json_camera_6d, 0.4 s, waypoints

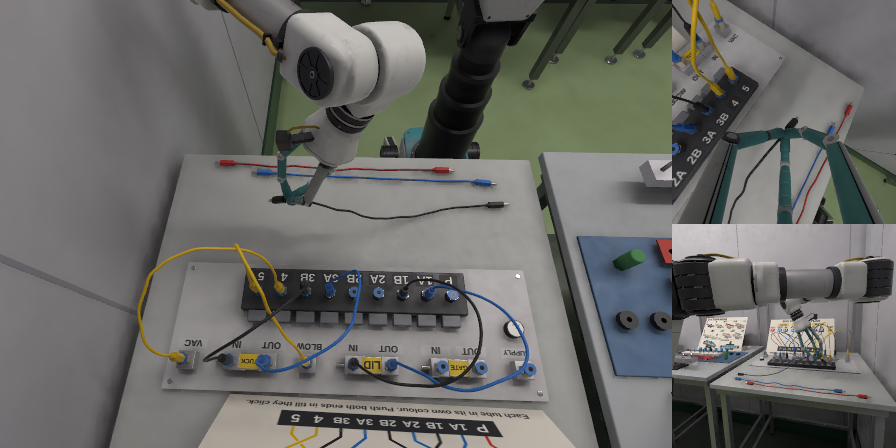R -76 -48 627, -43 45 78, -2 -87 49, 0, tips 0 -6 200, 3 3 200, -4 5 201. Base. Camera 654, -1 -43 -90
{"arm": {"position": [-0.076, -0.048, 0.627], "rotation": [-0.900, -0.195, -0.389, -0.022, -0.872, 0.488], "gripper": 0.000, "thumb": [0.000, -0.006, 0.200], "index": [0.003, 0.003, 0.200], "middle": [-0.004, 0.005, 0.201]}, "base": [0.000, 0.000, 0.000]}

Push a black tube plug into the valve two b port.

{"arm": {"position": [-0.060, -0.047, 0.610], "rotation": [-0.932, -0.338, -0.128, 0.198, -0.774, 0.601], "gripper": 0.008, "thumb": [0.000, 0.006, 0.196], "index": [-0.010, -0.006, 0.194], "middle": [0.011, -0.007, 0.194]}, "base": [0.000, 0.000, 0.000]}
